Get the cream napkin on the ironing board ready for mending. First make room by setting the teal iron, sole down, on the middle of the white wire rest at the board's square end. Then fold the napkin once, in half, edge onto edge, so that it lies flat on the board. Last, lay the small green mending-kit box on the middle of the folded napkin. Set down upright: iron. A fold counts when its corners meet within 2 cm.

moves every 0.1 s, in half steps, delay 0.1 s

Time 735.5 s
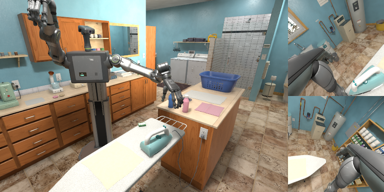C521 R382483455500600500507500400114t518487647i525624648m505625649r485625645l467623622e340492523 L539603478495600494447502585114t518513647i525376648m505375649r485375645l467377622e527583583

L460574472501492499500
L459570474501492499500
L457564475501494499500
L457560478501494499500
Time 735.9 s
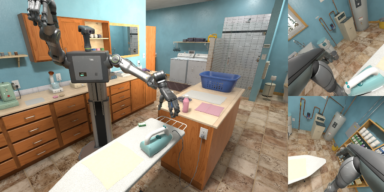C521 R382483455500600500507500400114t518487647i525624648m505625649r485625645l467623622e340492523 L534617473496600495443502582114t518513647i525376648m505375649r485375645l467377622e519595578

L459554482501494501500
L460550484501494501500
L463544486
L464540488501496499500
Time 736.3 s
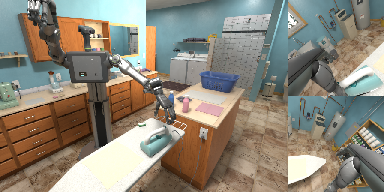C521 R382483455500600500507500400114t518487647i525624648m505625649r485625645l467623622e340492523 L527626469495600496441501580114t518513647i525376648m505375649r485375645l467377622e513603574

L467536490501496499500
L470532490
L474526492
L476520493500498500500
